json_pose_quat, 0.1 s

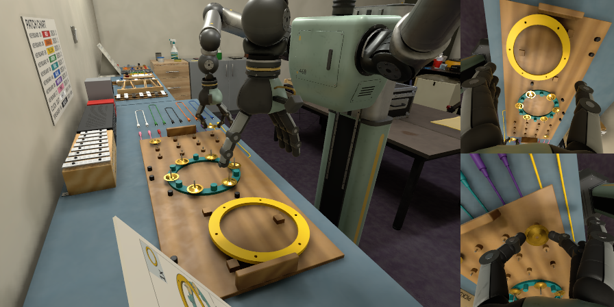R 390 -266 879, -3 1 -100, -93 38 3, 37, tips 0 -29 145, 23 85 142, 0 26 147, -23 80 144. L 510 279 1013, 0 0 -100, 100 0 0, 126, tips 0 76 145, 23 -74 147, 0 -74 147, -23 -74 147. Base. Camera 769 685 1239, -39 -81 -43, -90 44 0
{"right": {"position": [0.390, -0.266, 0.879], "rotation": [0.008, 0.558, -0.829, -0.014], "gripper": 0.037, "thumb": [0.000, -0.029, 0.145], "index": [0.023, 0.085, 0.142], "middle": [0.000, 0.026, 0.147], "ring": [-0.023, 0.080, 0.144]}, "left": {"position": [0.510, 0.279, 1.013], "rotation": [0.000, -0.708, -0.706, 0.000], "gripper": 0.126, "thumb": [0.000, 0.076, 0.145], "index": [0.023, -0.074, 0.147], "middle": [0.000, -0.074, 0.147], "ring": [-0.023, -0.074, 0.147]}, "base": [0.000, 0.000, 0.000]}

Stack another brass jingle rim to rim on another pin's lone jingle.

{"right": {"position": [0.390, -0.259, 0.902], "rotation": [0.008, 0.557, -0.830, -0.014], "gripper": 0.023, "thumb": [0.000, -0.022, 0.144], "index": [0.023, 0.084, 0.142], "middle": [0.000, 0.016, 0.143]}}
